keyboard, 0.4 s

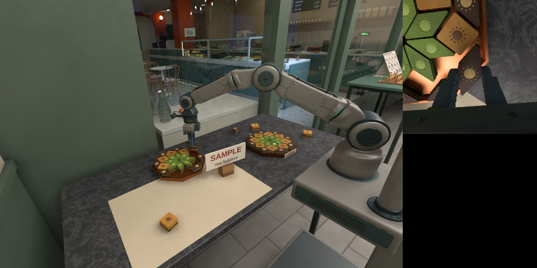R -75 480 876, -1 100 0, 20 0 98, 30. Base. Camera 1415, -3 44 90, 100 6 0

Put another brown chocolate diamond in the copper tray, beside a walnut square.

> a1 f6 w2 q1 x4
